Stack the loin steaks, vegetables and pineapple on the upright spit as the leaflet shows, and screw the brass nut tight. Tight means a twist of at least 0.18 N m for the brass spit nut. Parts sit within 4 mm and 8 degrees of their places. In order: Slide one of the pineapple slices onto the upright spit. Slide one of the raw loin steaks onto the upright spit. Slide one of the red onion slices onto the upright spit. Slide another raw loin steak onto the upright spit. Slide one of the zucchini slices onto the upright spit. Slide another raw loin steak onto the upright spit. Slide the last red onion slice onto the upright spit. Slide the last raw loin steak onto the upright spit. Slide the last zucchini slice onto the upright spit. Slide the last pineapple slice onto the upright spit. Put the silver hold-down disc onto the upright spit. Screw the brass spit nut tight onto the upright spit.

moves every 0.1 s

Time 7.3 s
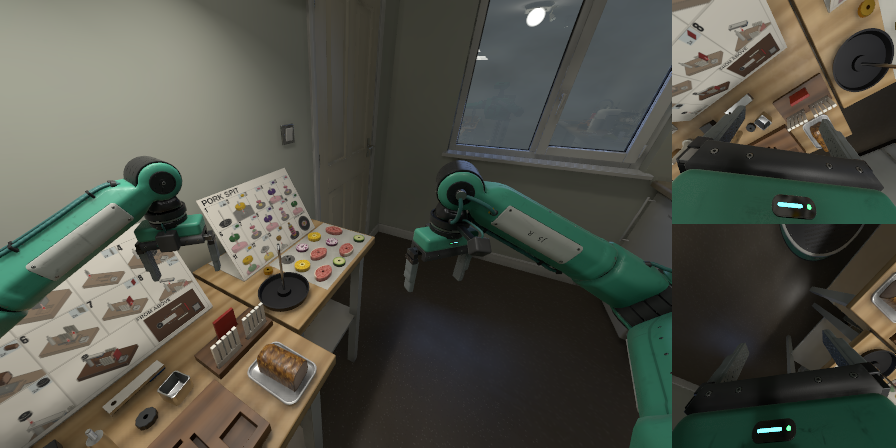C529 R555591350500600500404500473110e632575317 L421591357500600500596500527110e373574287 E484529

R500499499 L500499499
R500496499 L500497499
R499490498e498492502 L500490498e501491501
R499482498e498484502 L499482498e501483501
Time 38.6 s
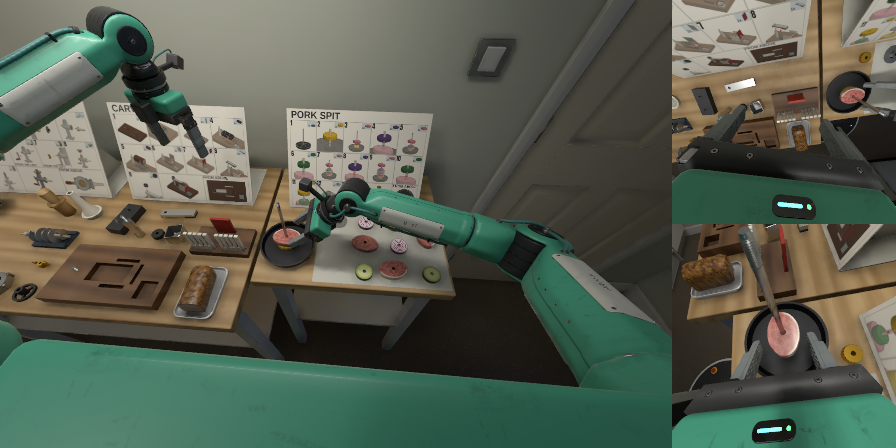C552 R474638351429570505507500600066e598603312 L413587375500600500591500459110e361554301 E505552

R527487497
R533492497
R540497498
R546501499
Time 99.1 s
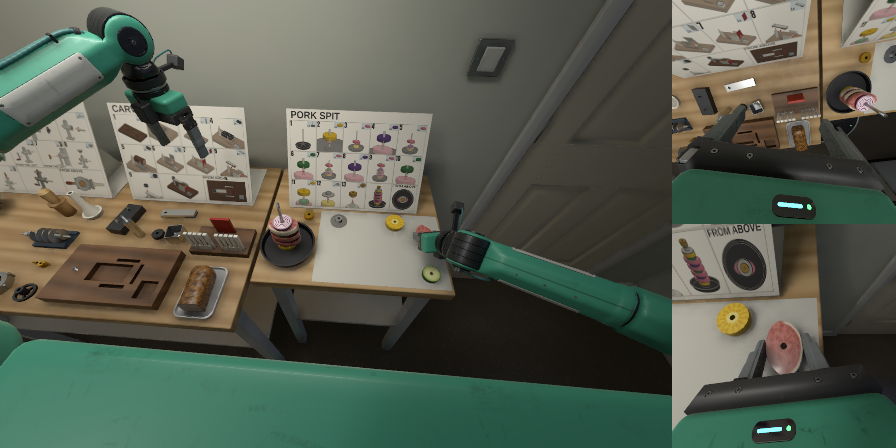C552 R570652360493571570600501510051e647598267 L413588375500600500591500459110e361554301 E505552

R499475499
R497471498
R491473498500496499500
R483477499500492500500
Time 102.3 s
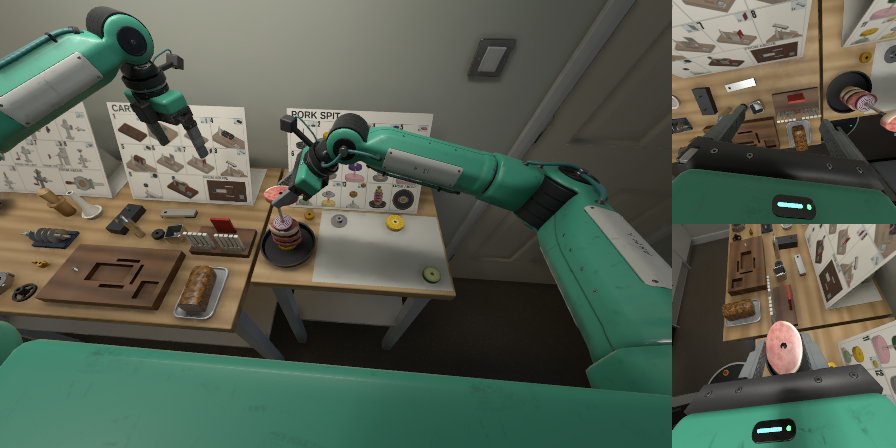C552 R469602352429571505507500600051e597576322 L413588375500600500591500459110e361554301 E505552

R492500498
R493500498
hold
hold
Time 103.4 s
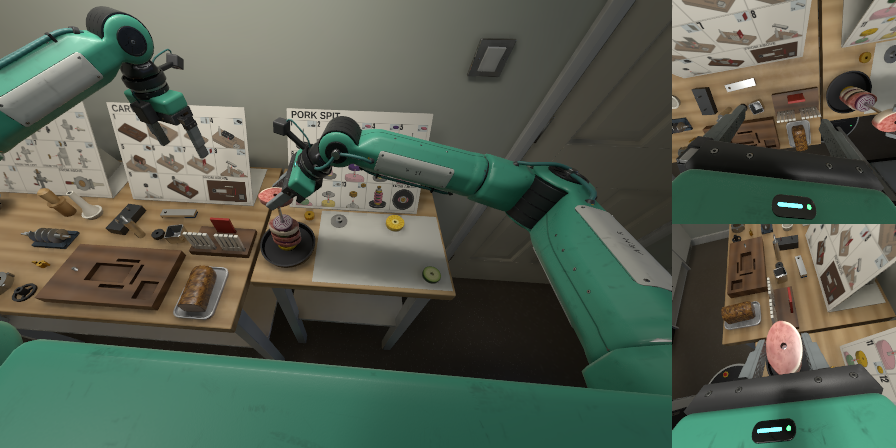C552 R466604351429570505507500600051e594577323 L413588375500600500591500459110e361554301 E505552

R501506499
R500506499
R500505499
R501505499
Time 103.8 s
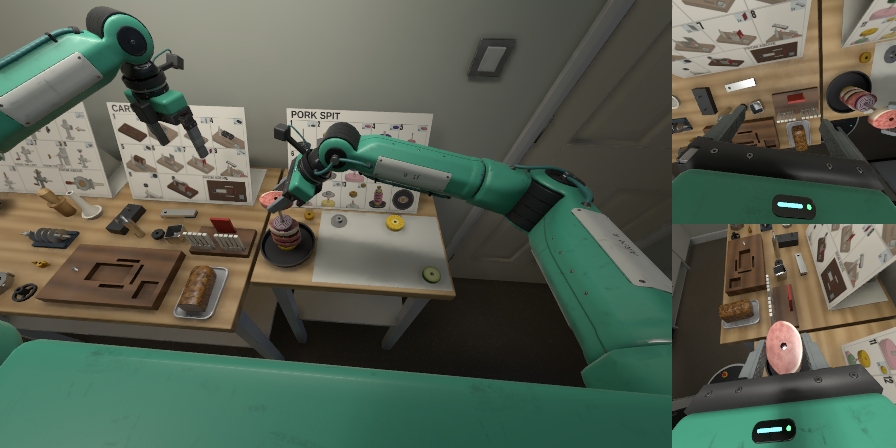C552 R465607352429570505507500600051e593579323 L413588375500600500591500459110e361554301 E505552

R501504499
R501502499
hold
hold
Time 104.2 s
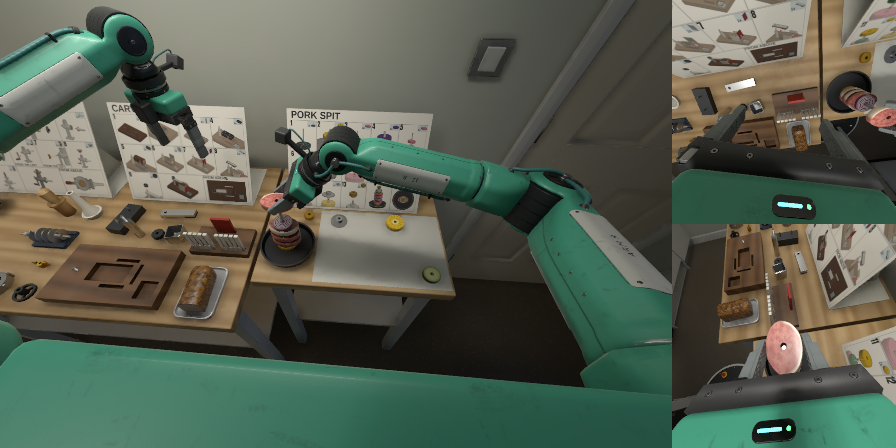C552 R465608352429570505507500600051e593579323 L413588375500600500591500459110e361554301 E505552

hold
R502501498
R502503498
R502505499
R501507499
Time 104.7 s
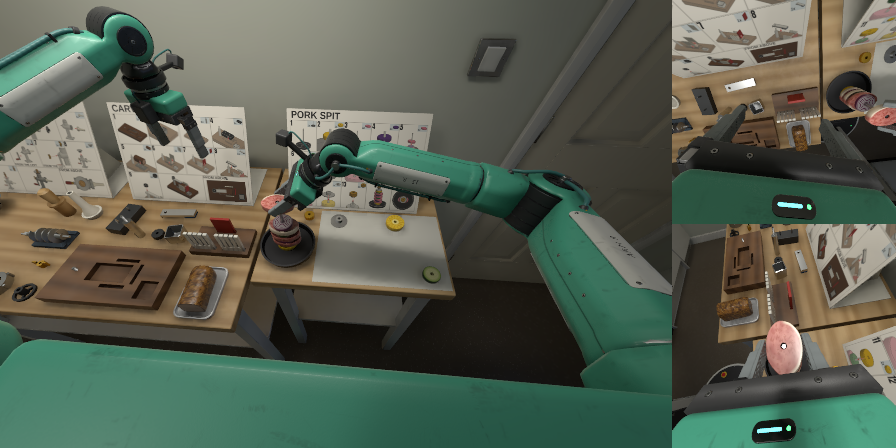C552 R466610352429570505507500600051e594580322 L413588375500600500591500459110e361554301 E505552

R501512499
R502517498
R502521498
R501522499
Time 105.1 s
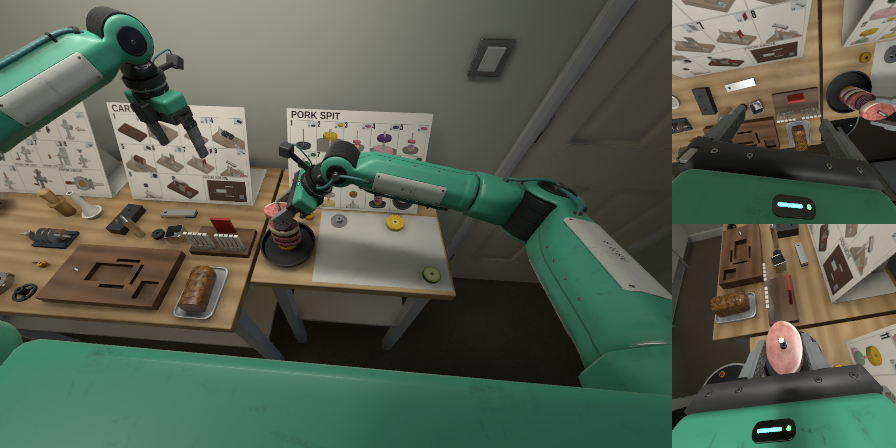C552 R466617351429570505507500600051e594584321 L413588375500600500591500459110e361554301 E505552

R501518499
R500511498
R500507498
R500505499
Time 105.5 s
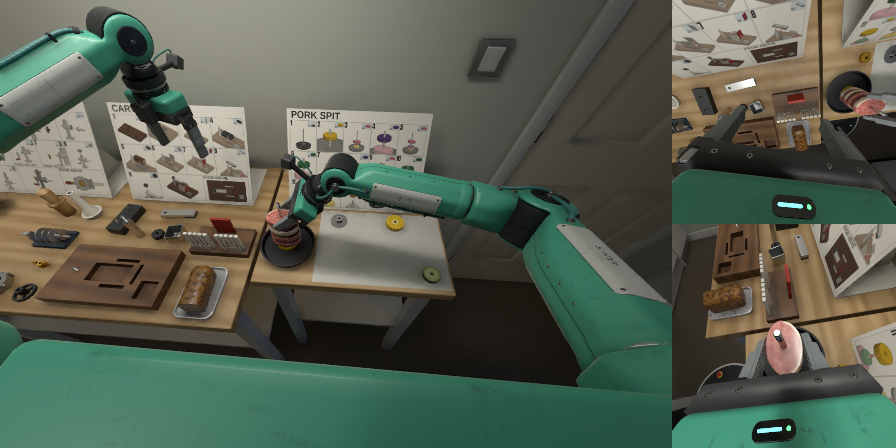C552 R466623351429570505507500600051e593588320 L413588375500600500591500459110e361554301 E505552

R501502499
hold
hold
R501500499500500500515
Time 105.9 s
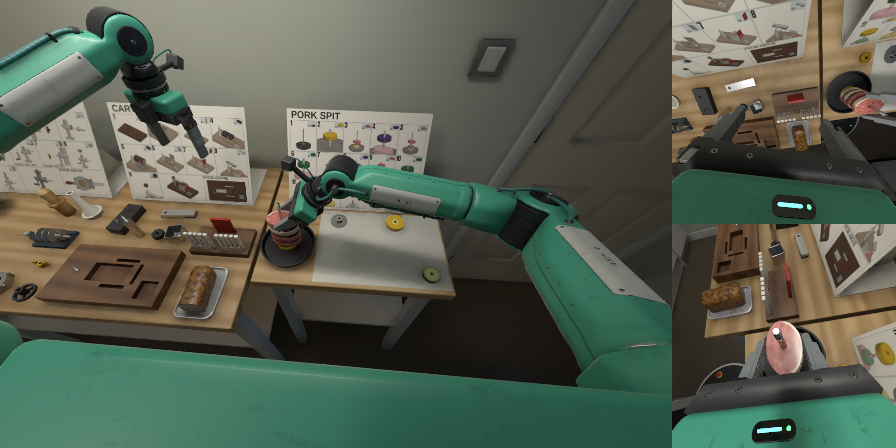C552 R466624351429570505507500600051e593588320 L413588375500600500591500459110e361554301 E505552

hold
hold
hold
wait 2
R508496498
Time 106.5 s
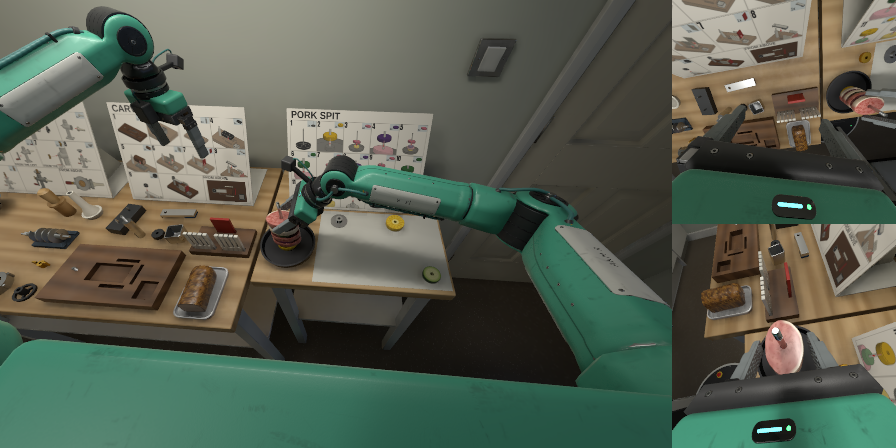C552 R466624351429570505507500600066e593588320 L413588375500600500591500459110e361554301 E505552

R516492498
R524489498
R528487496
R530490495
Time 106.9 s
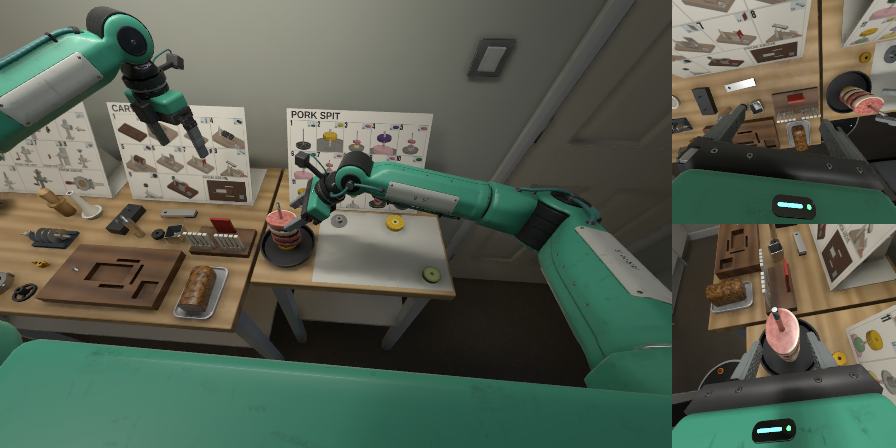C552 R473621351429570505508500600066e602586318 L413588375500600500591500459110e361554301 E505552

R532494494
R537500491e532497485
R542506488
R546508486
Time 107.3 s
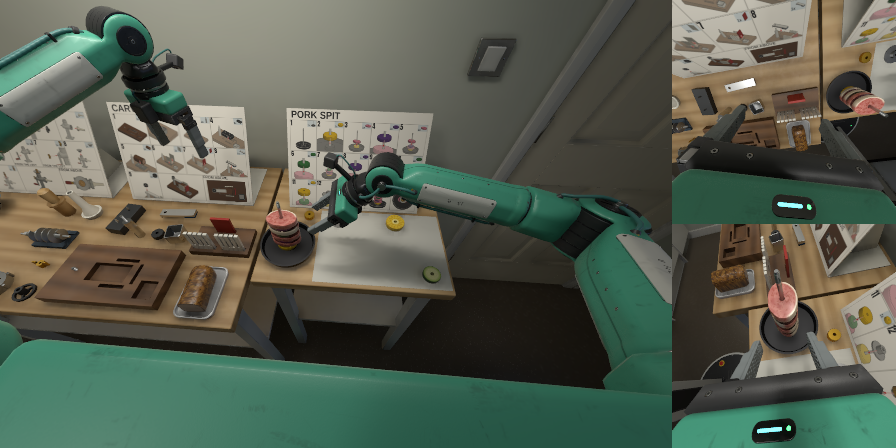C552 R490620347429570506508500600066e616585311 L413587375500600499591500459110e361554301 E505552

R547508486500499500497
R547509487
R548511487
R549511487
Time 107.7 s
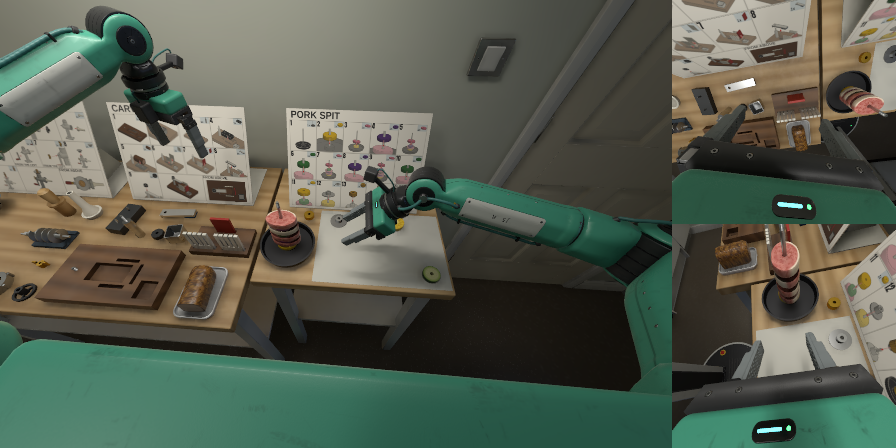C552 R511625342429570505507500600063e633586297 L413587375500600500591500459110e361554301 E505552

R549510487e533494465
R548509487
R547509487500500500497
R547509487
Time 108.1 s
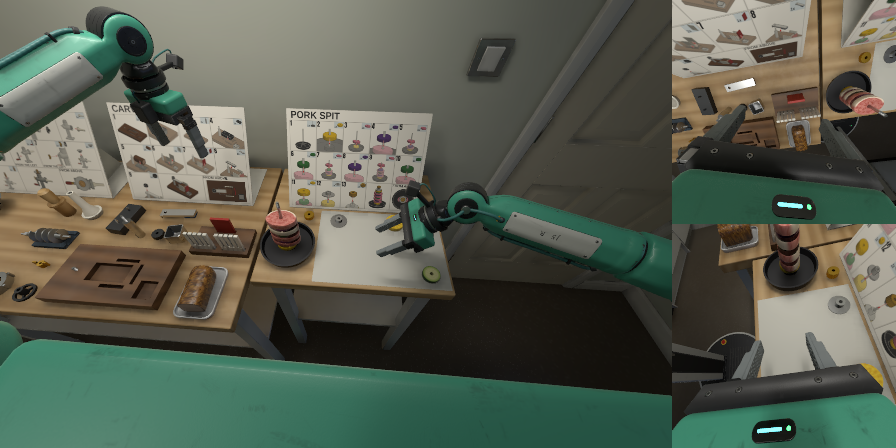C552 R531629337429570505507499600060e647583280 L413587375500600500591500459110e361554301 E505552

R546509487
R546509486
R546509486
R545510487
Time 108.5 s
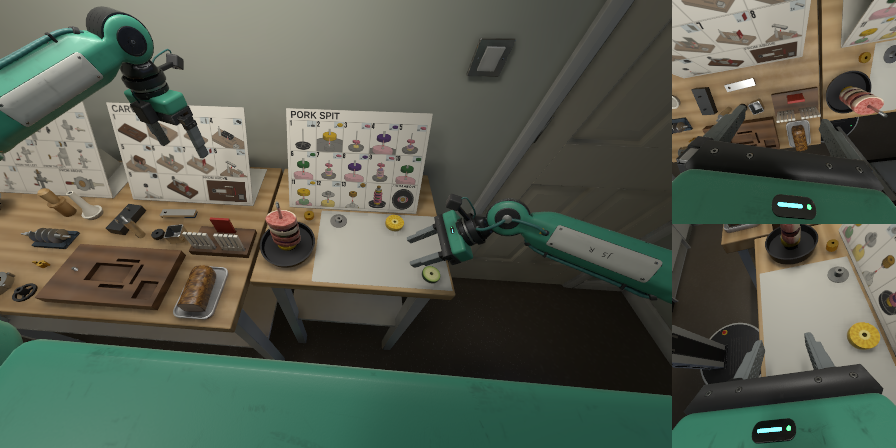C552 R549633332429570506507499600060e656580263 L413587375500600500591500459110e361554301 E505552

R542511489
R531515491
R519518493
R509518496
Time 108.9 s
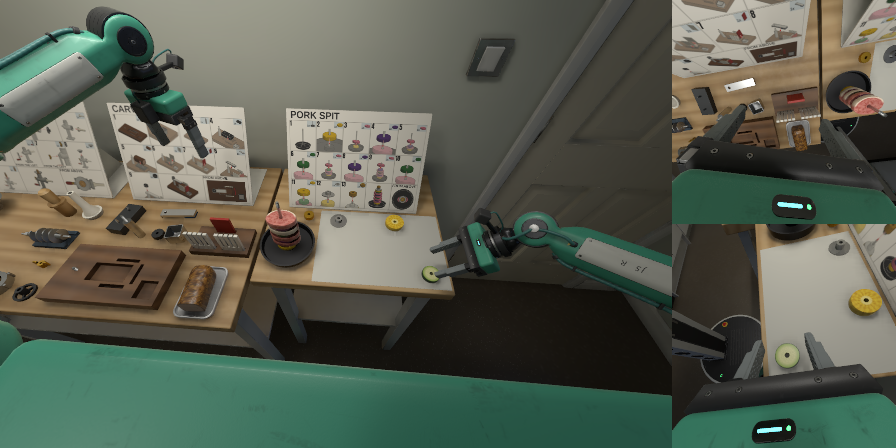C552 R565640328429570505507499600060e660577253 L413587375500600500591500459110e361554301 E505552

R502515498
R499509498
hold
R500499499
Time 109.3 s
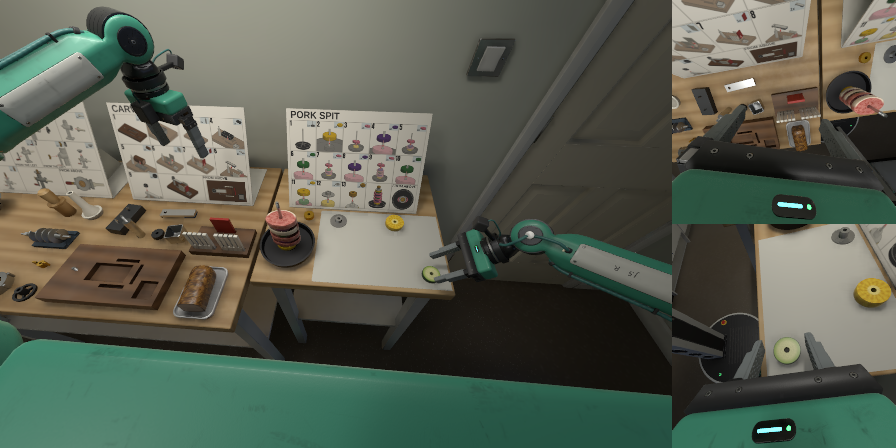C552 R566644327429570505507500600060e659579253 L413587375500600500591500459110e361554301 E505552

hold
hold
hold
R499499500
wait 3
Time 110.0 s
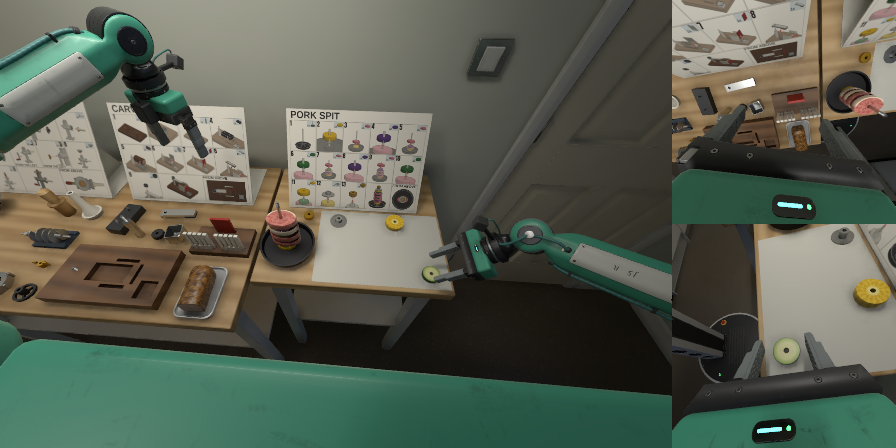C552 R566644327429570505507500600060e659579253 L413587375500600500591500459110e361554301 E505552

R499507499e498502505
R498514499e497504507
R498515499
R499514498
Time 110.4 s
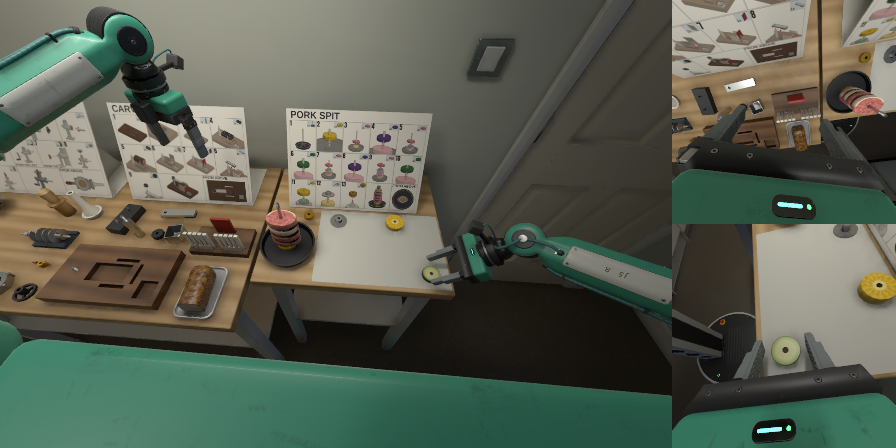C552 R565649327429570505507500600060e659580255 L413587375500600500591500459110e361554301 E505552

R500513498
R500511499
R500506499499500499500
hold
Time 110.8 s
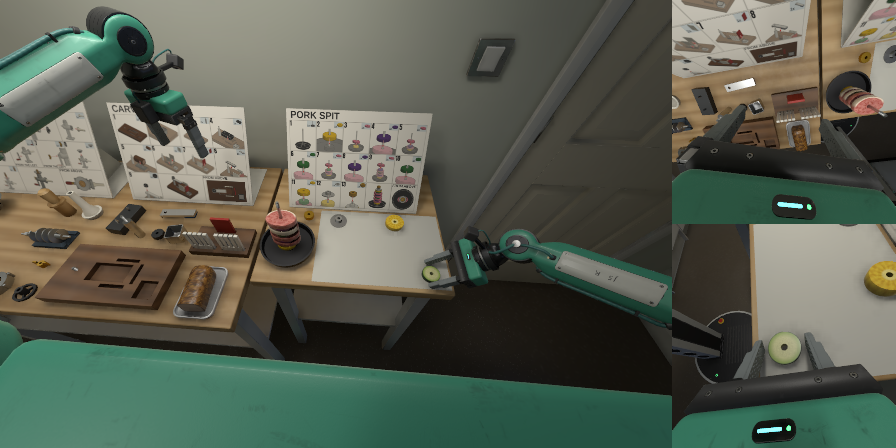C552 R565653327429570505507500600060e658582256 L413587375500600500591500459110e361554301 E505552

hold
R500500499501500500494
hold
R500500499500500500494
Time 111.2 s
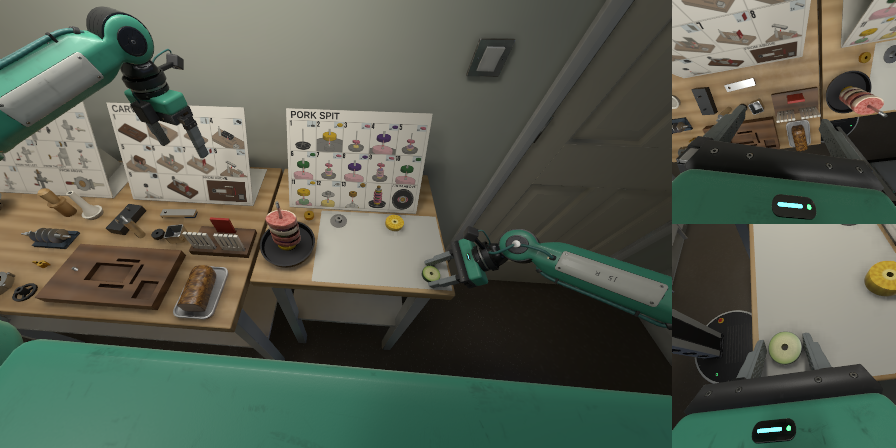C552 R565653327429571505507500600054e658582256 L413587375500600500591500459110e361554301 E505552

hold
R500500500500500500494
hold
R500500499500500500494
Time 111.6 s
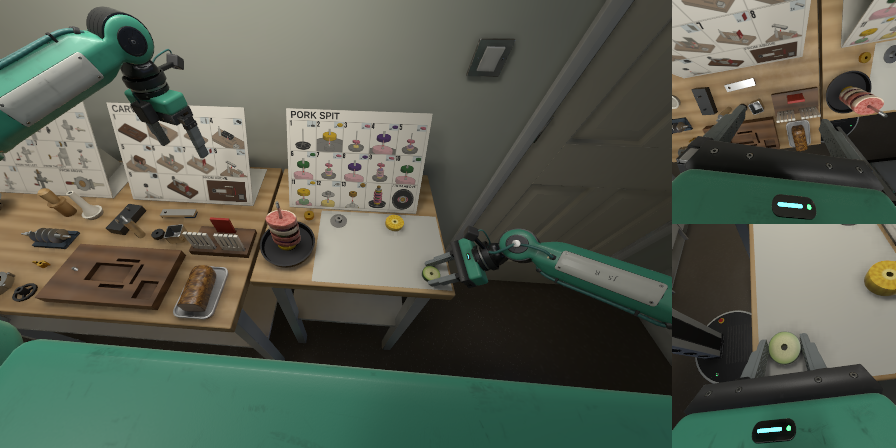C552 R565653327429571505507500600046e658582256 L413587375500600500591500459110e361554301 E505552

hold
R500500499500500500494
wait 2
R499492498
R499483498
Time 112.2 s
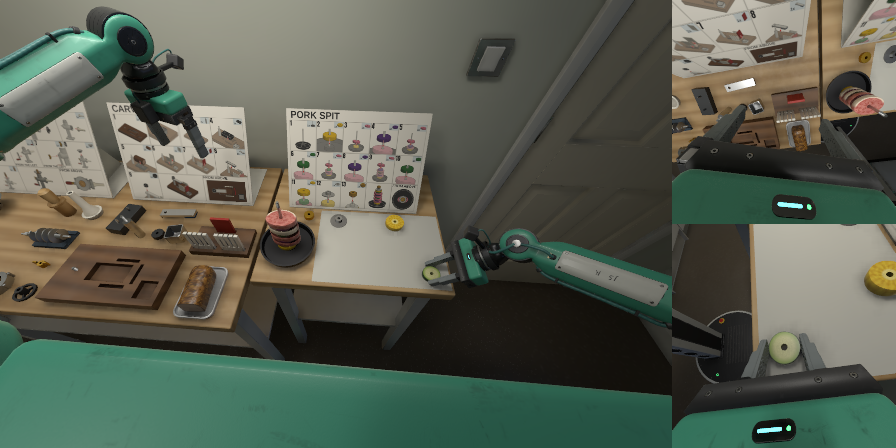C552 R565652327429570505507500600045e658582255 L413587375500600500591500459110e361554301 E505552

R498475499
R494471500
R486472503
R476474506
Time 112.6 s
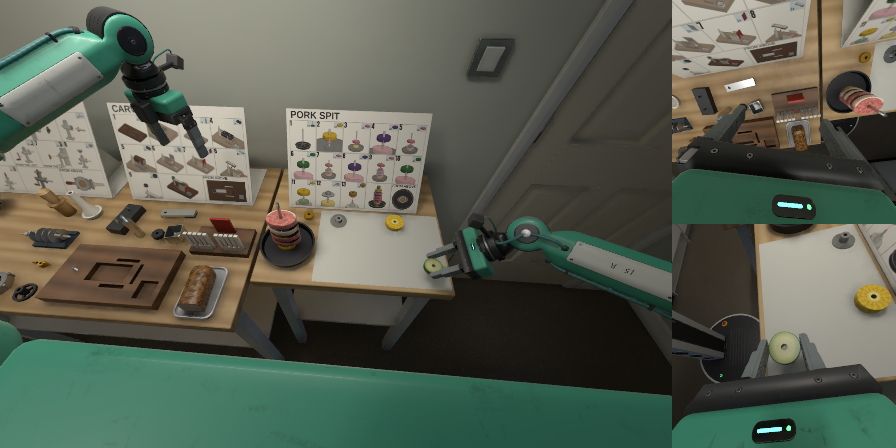C552 R562641328429571505507500600045e659578256 L413587375500600500591500459110e361554301 E505552

R465475508
R457475509
R454476509e484504538
R454477510
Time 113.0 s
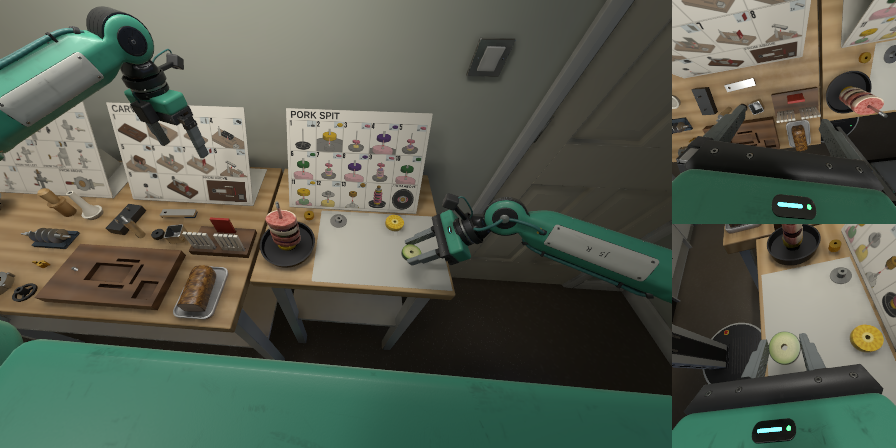C552 R545631332429571505507500600045e654580269 L413587375500600500591500459110e361554301 E505552

R455477511
R455476511
R455476510
R455476510
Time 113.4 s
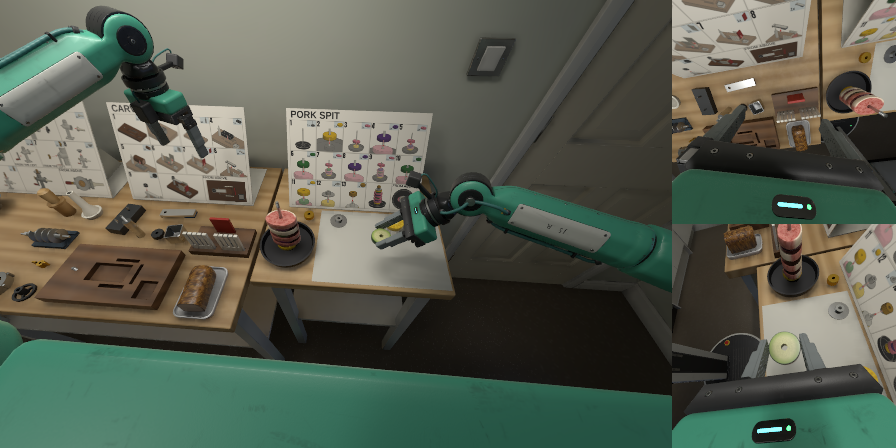C552 R525621337429571504507500600045e644582286 L413587375500600500591500459110e361554301 E505552

R455477510
R455477509e467494538
R455477509e465491537
R456477511
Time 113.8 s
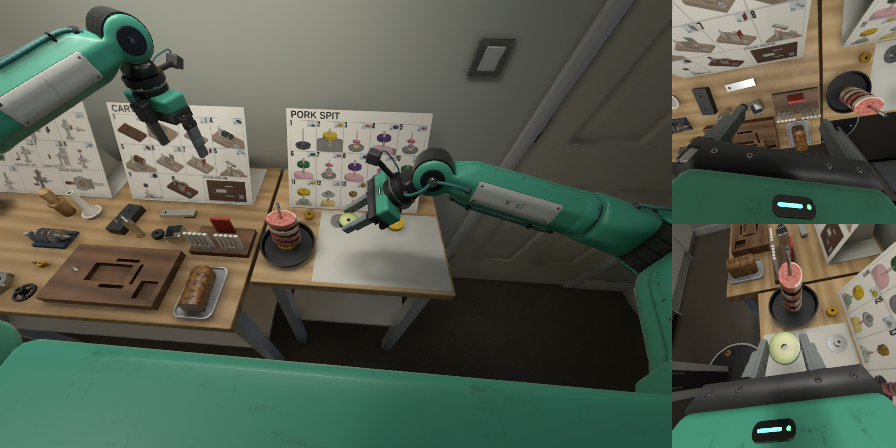C552 R505611342429571505507500600045e630579303 L413587375500600500591500459110e361554301 E505552

R455478511
R456479511
R460483509
R466488508
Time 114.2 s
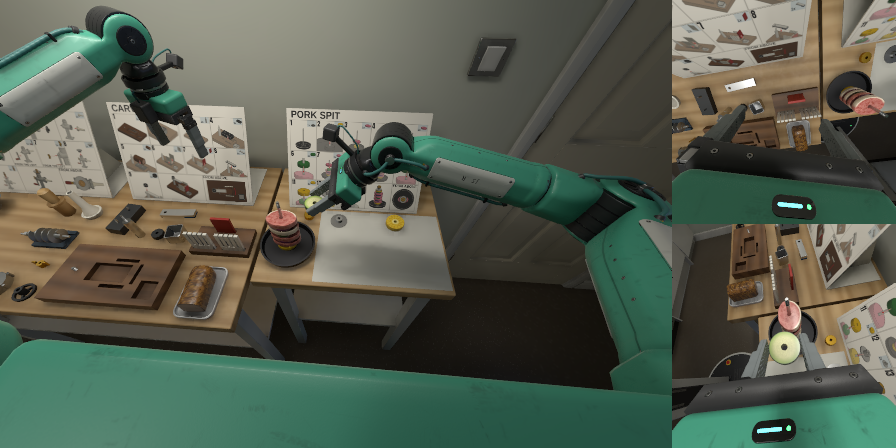C552 R486603347429571504507501600045e613576315 L413587375500600500591500459110e361554301 E505552

R470493507
R472497506
R473500505
R475501504
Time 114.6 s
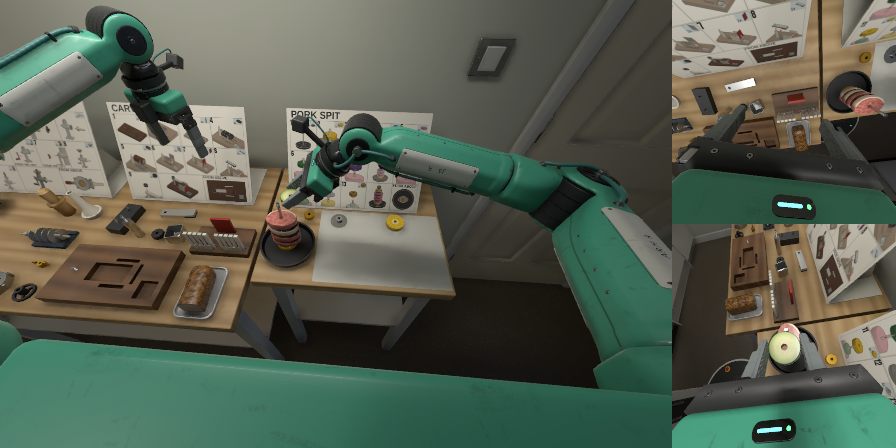C552 R473602350429571505507500600045e601575321 L413587375500600500591500459110e361554301 E505552

R481501502
R487501501
R492501501
R494501501
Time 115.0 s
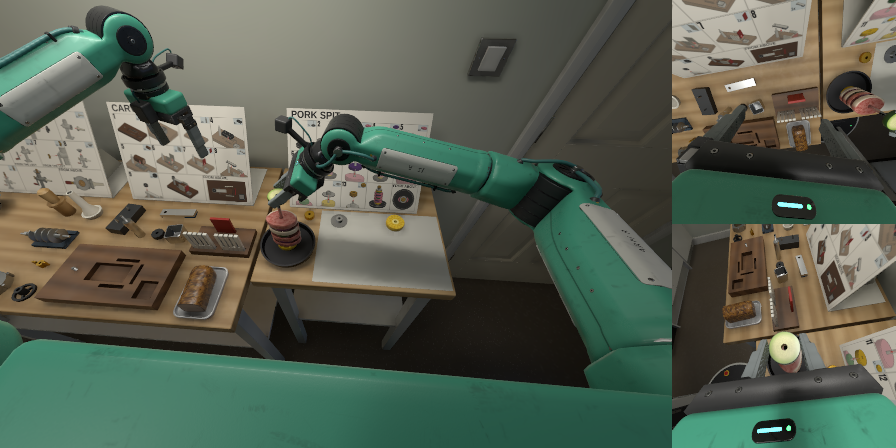C552 R466603352429571505507500600045e594575323 L413587375500600500591500459110e361553301 E505552

R496500500
hold
hold
hold
hold
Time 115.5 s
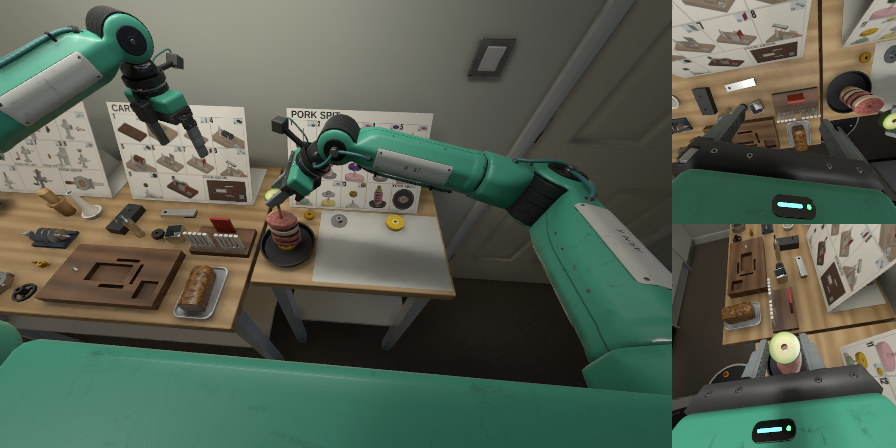C552 R465603352429571505507500600045e593576324 L413587375500600500591500459110e361554301 E505552

hold
R502499498
hold
R502499498
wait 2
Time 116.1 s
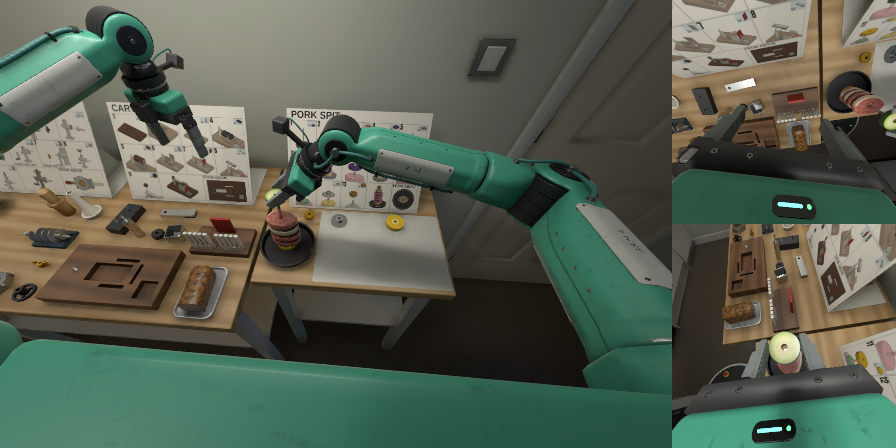C552 R465603352429571505507500600045e593576324 L413587375500600500591500459110e361553301 E505552

R501501498
R502503498
R502505498
R502505498
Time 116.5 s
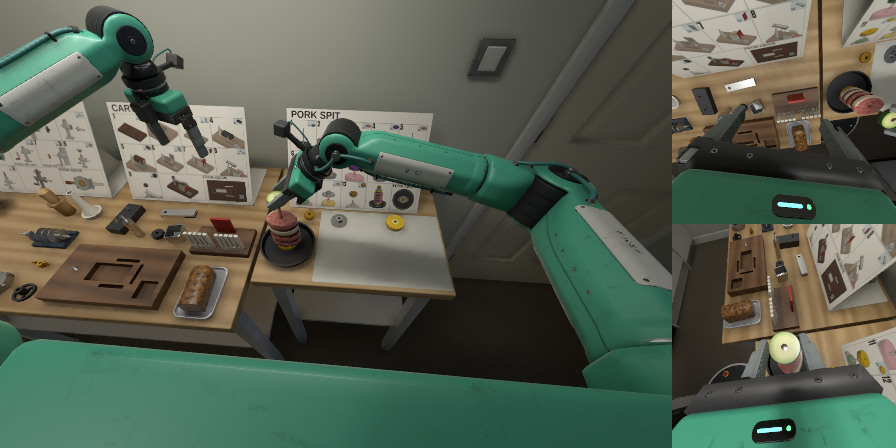C552 R466605351429571505507500600045e594577323 L413587375500600500591500459110e361554301 E505552

R501505499
R501505499
R502505499
R502505499
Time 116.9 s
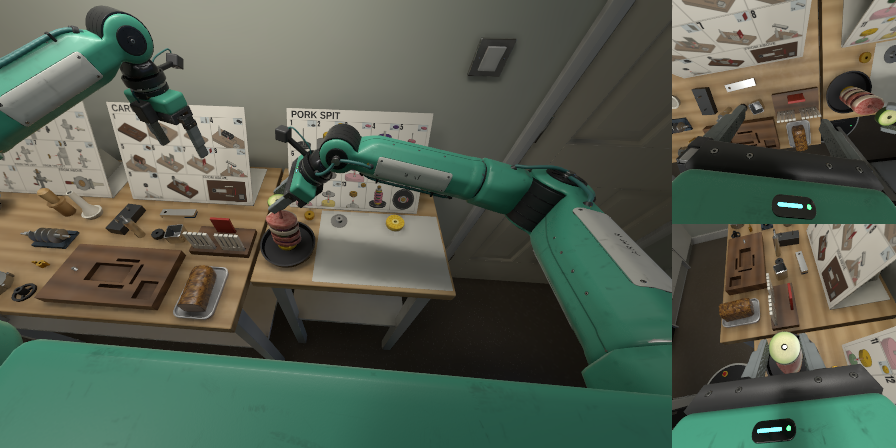C552 R466607351429570505507500600045e594578323 L413587375500600500591500459110e361554301 E505552

hold
hold
hold
R501501498
R500504498
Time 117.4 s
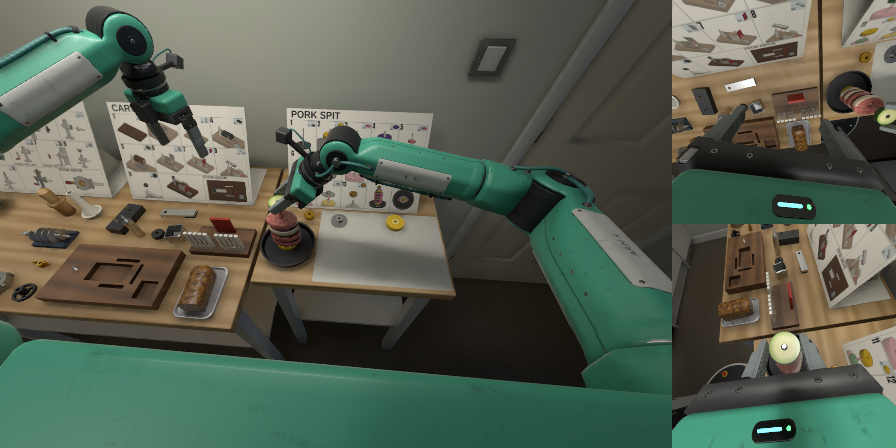C552 R466608351429571505507500600045e594579323 L413587375500600500591500459110e361554301 E505552

R501506498
R501507499e499501500
R501513499
R501522499
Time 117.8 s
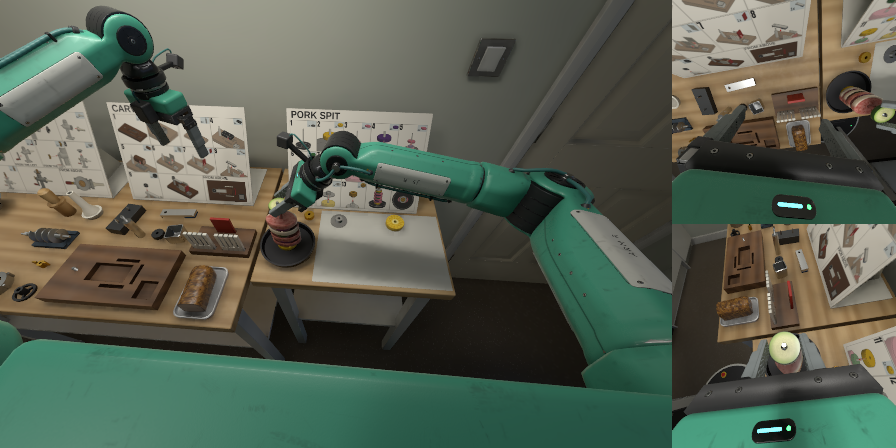C552 R466612352429570505507500600045e594580323 L413587375500600500591500459110e361554301 E505552

R501523499
R502514498
R502509498
R501505498
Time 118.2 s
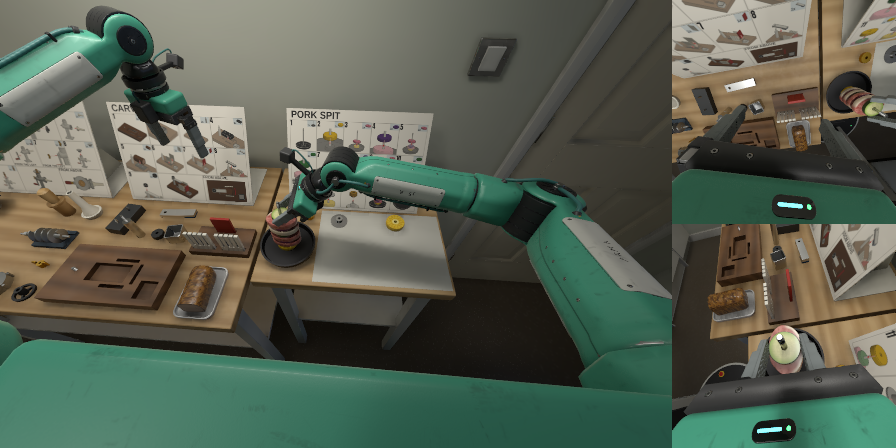C552 R466620351429570505507500600045e594584321 L413587375500600500591500459110e361553301 E505552

R501503499
hold
hold
R501501499500500500524
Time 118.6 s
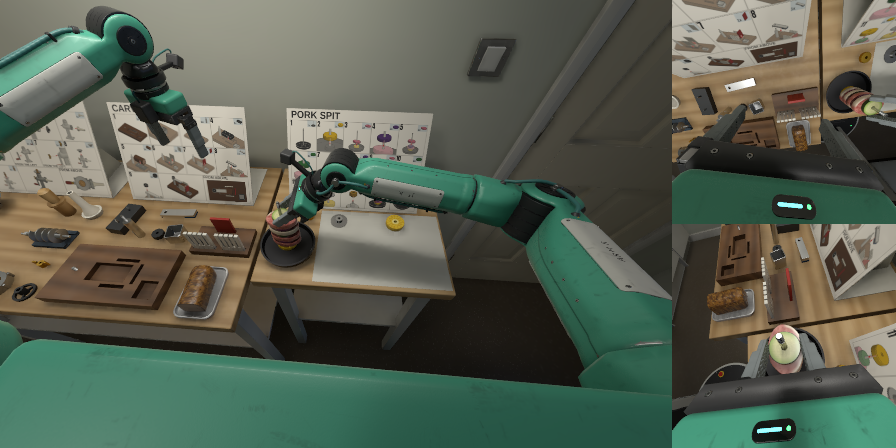C552 R466620352429570505507500600046e594584321 L413587375500600500591500459110e361554301 E505552

hold
hold
hold
hold
R501499498
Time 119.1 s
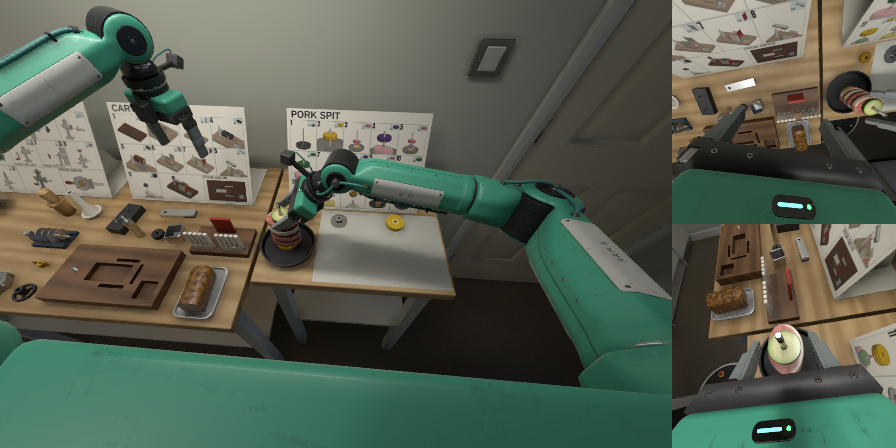C552 R466621351429570505507500600069e594585321 L413587375500600500591500459110e361554301 E505552

hold
hold
hold
R508495498
R516491498
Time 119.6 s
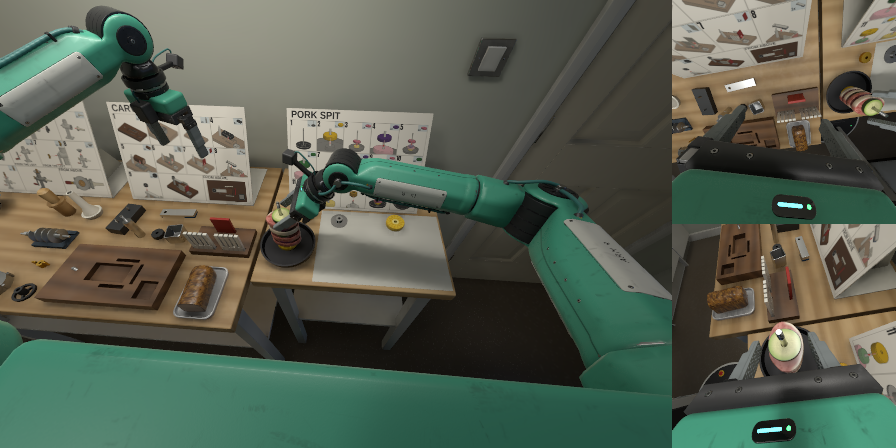C552 R468620351429570505507500600069e595584321 L413587375500600500591500459110e361553301 E505552

R523488498
R527487498500501500500
R530490500500502500500
R534496502500504500500
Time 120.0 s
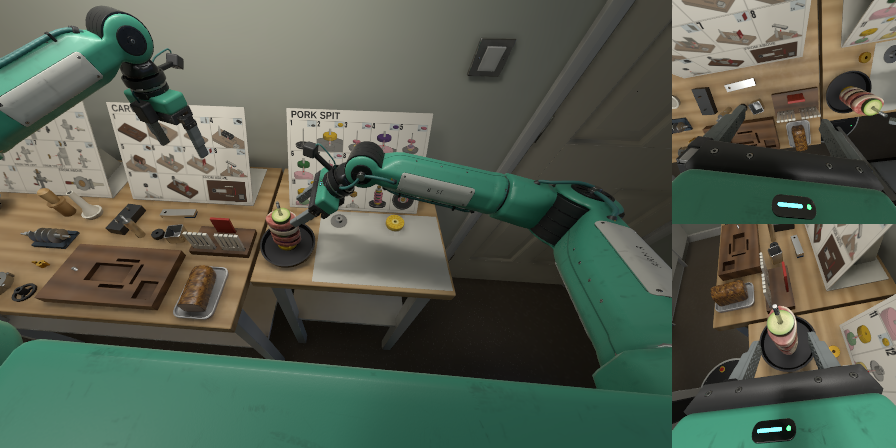C552 R478616351429570506509500600069e605582318 L413587375500600500591500459110e361554301 E505552

R540504507500507500500
R545510512500510500500
R547514514500511500500
R548515513500512500500e531501478
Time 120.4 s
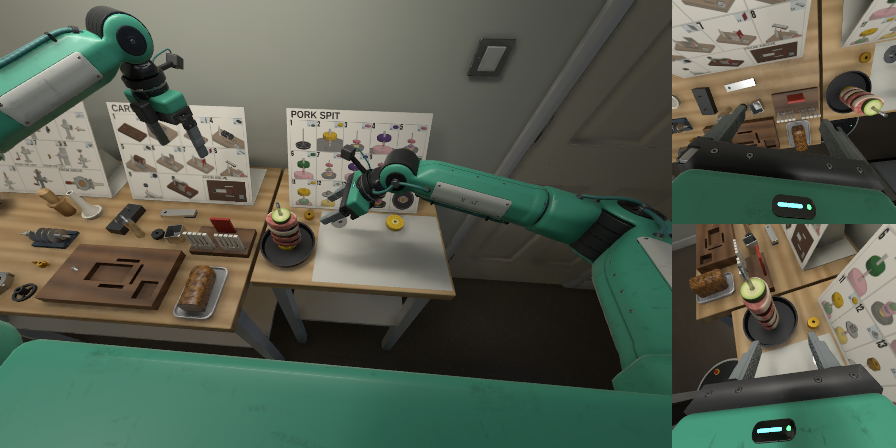C552 R499621357431570517524500597069e619583309 L413587375500600500591500459110e361554301 E505552

R548514513500512499500
R548514514500512500500
R549516515500512500500
R550517515500512500500
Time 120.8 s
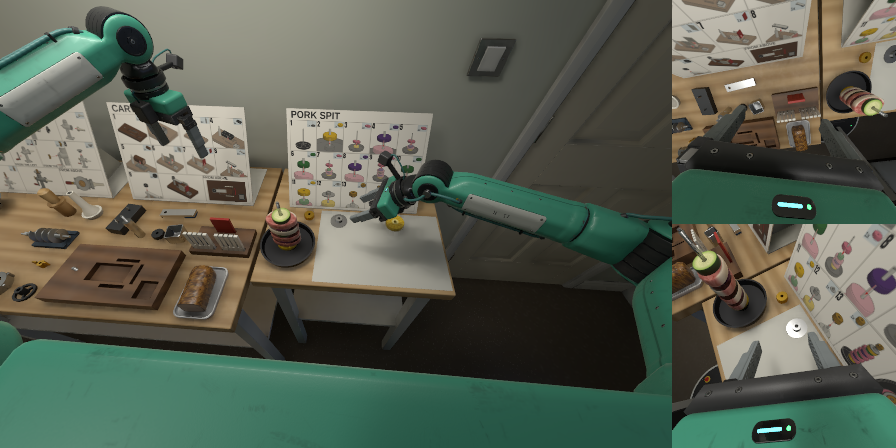C552 R520627363436571529541500591069e632584298 L413587375500600500591500459110e361554301 E505552

R550515515500512500500
R550514514500512500500e520498478
R547514515500511500500
R543514515500511499500
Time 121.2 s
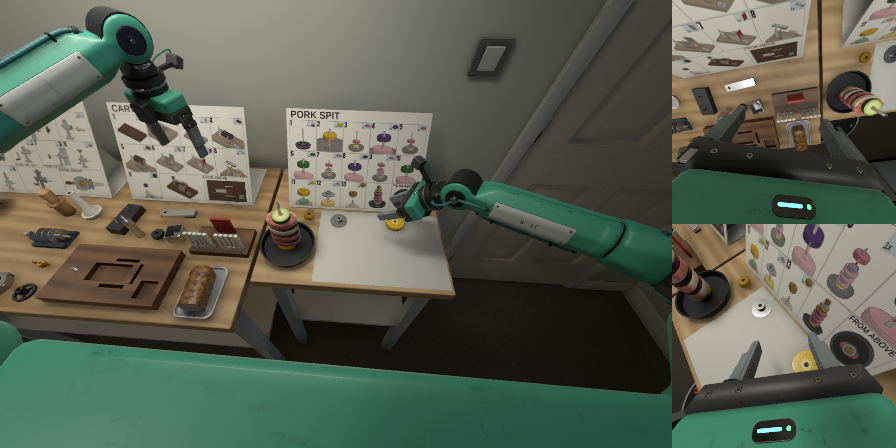C552 R540634370441571540556501583069e641583288 L413587375500600500591500459110e361554301 E505552

R532517510501508499500
R520520505501505500500
R508520501
R502516499500501500500
